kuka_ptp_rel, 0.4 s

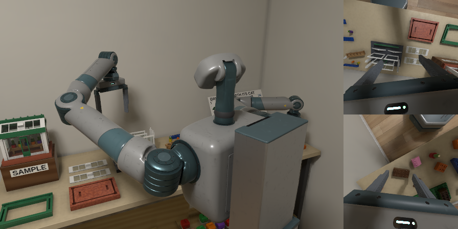R joints 82 32 93 108 -84 -94 -87, 180 -735 848, 0 0 -100, 80 60 0, 84. L joints 105 17 -76 72 98 -111 59, 668 82 1123, 0 0 -100, 0 100 0, 128. Torso joints 628. Base. Camera -455 619 1561, 73 -59 -35, -63 -78 -2

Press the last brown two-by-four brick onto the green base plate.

R: PTP_REL {A1 -0.91, A2 -0.07, A3 1.82, A4 -0.42, A5 1.08, A6 1.08, A7 0.80}
